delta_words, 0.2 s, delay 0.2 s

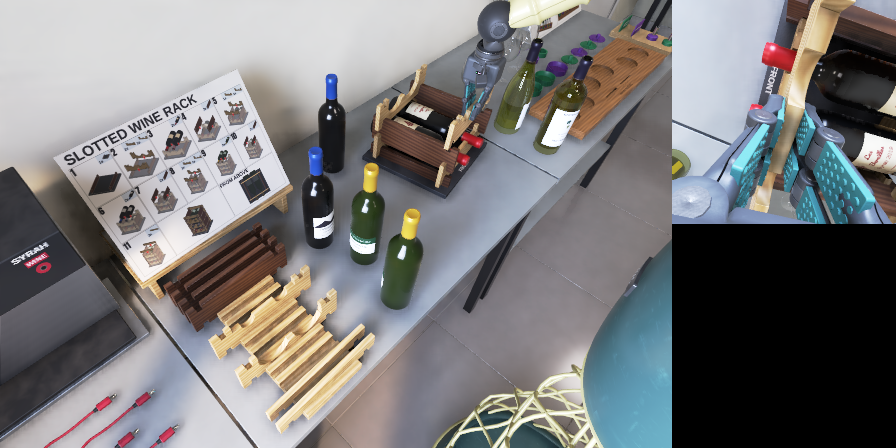R 360 699 967, 0 100 0, -81 0 59, 12. Base. Camera 1708, 0 77 63, 100 0 0

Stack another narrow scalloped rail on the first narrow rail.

R right 1 down 9 near 1 tipaway 0 close 12 B500500500
